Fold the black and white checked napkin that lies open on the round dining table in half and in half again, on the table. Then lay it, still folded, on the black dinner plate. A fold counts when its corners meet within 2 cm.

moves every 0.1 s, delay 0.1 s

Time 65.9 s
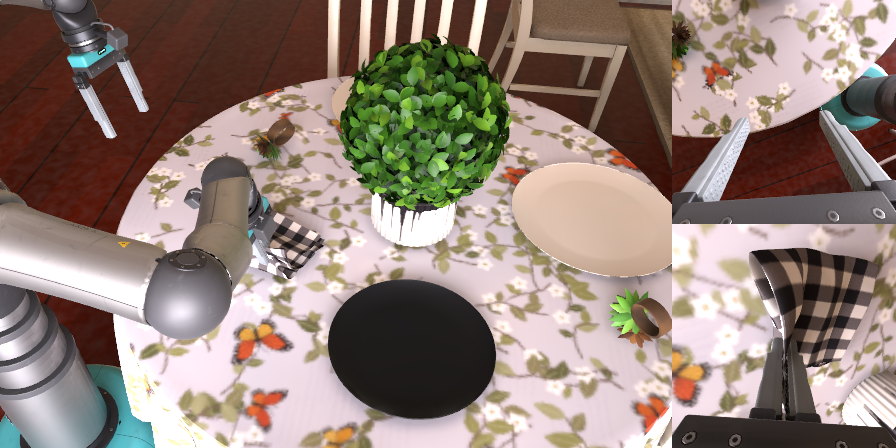C543 R470691431515593532541464584003e461618347 L405659483522597489456500410080e331611517

hold
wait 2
R500500500
hold
hold
R504485497507501496500
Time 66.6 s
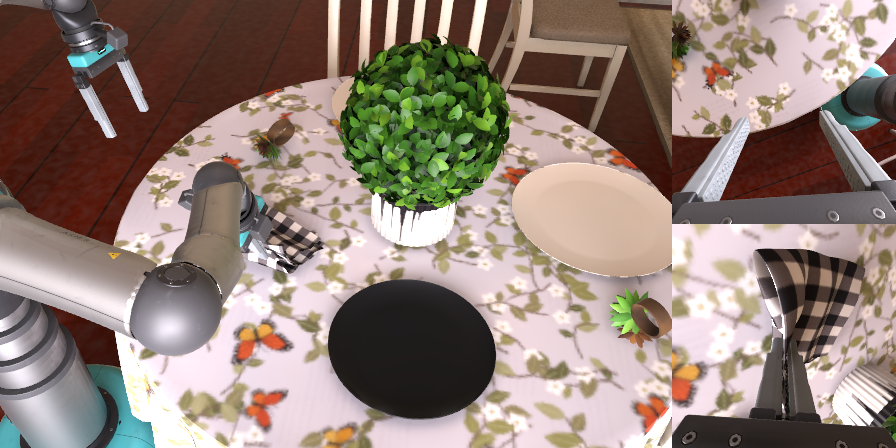C543 R470690431517592535540461583003e460618345 L405659483522597489456500410080e331611517

R509470494513501493500
R511464491516501492500 L500500499
R514465490516502492500
R520468485515504492500
R526472480514506493500
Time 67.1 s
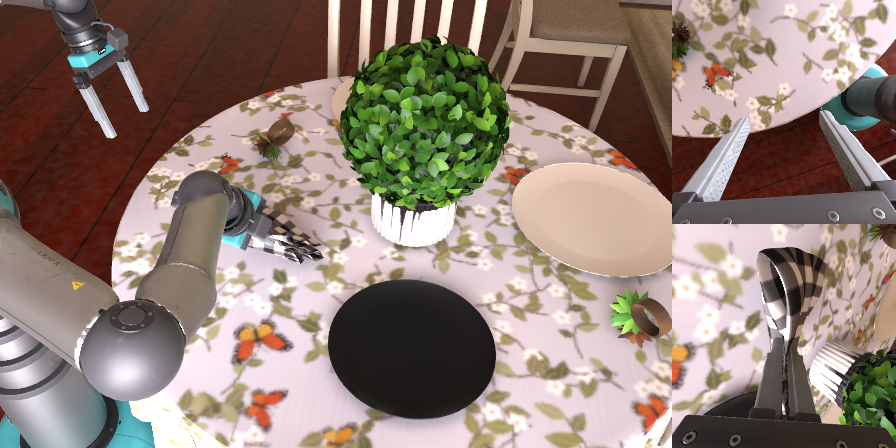C543 R477673426531577556536436568003e449616326 L405659483522597489456500410080e331611517

R533476475513507493500
R538479472511508493500
R540483470509509494500
R541487469508509495500
R542492468506509496500
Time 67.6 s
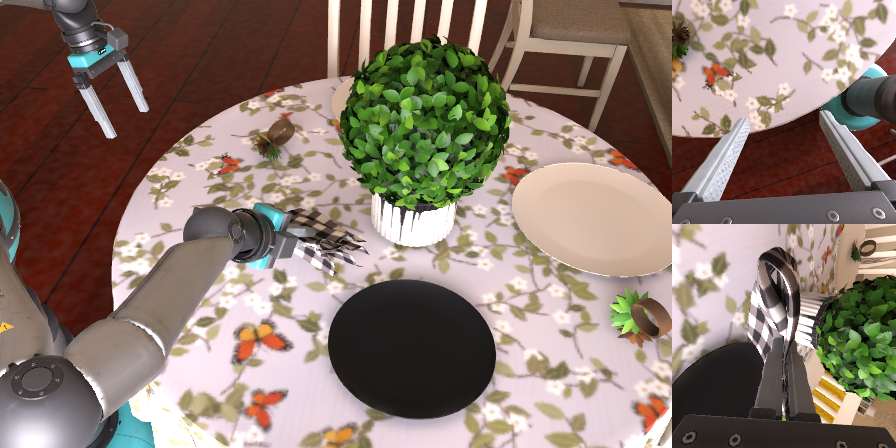C543 R494663412546562564536421550003e436615314 L405659483522597489456500410080e331611517

R542496468503508498500
R542500468501508499500
R542501468500508499500
R542501468501507499500
R543501468501507500500
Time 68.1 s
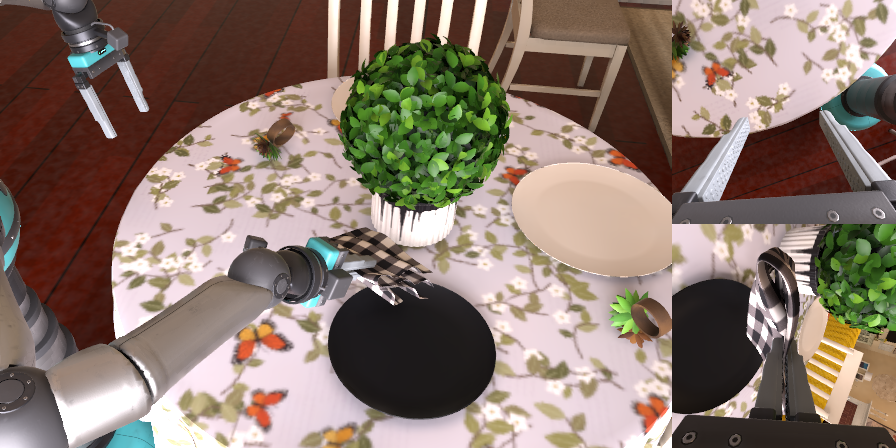C543 R516662395557557559540418541003e435614313 L405659483522597489456500410080e331611517

R543501468500508500500
R539501470500507499500
R524501481500505499500
R509501493
R501500499
